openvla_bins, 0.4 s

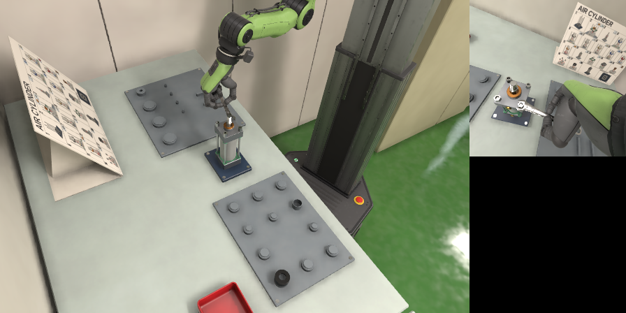R -30 -146 1076, 30 64 71, -92 39 3, 0, tips 17 35 106, 19 55 107, 7 45 65, -10 42 57. Base. Camera 881, 3 -64 -77

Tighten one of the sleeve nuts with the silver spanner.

130 128 130 124 138 135 0 128 128 128 128 128 128 128 128 128 128 128 128 128 128 128
